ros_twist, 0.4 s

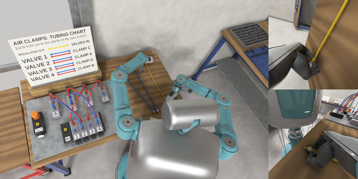R 387 -51 -4, -38 -32 -87, -60 80 -3, 3, tips 18 33 106, 19 58 107, 7 44 74. L 744 192 -1, 41 29 -86, -54 84 3, 2, tips 18 -34 105, 18 -58 107, 6 -43 73. Base. Camera -192 261 1125, 51 -2 -86, 17 -98 12

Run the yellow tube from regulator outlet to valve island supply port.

right_twist: {linear: {x: 0.005, y: 0.004, z: 0.062}, angular: {x: 0.00, y: 0.00, z: 0.00}}
right_gripper: {position: 0.000}
right_thumb: {thumb_x: 0.003, thumb_y: 0.026, thumb_z: -0.015}
right_index: {index_x: 0.005, index_y: -0.024, index_z: -0.013}
right_middle: {middle_x: 0.000, middle_y: 0.000, middle_z: -0.010}
left_twist: {linear: {x: -0.006, y: -0.006, z: 0.063}, angular: {x: 0.00, y: 0.00, z: 0.00}}
left_gripper: {position: 0.000}
left_thumb: {thumb_x: 0.001, thumb_y: -0.011, thumb_z: -0.004}
left_index: {index_x: 0.003, index_y: 0.011, index_z: -0.005}
left_middle: {middle_x: 0.000, middle_y: 0.000, middle_z: -0.006}
cmd_vel: {linear: {x: 0.000, y: 0.000}, angular: {z: 0.000}}
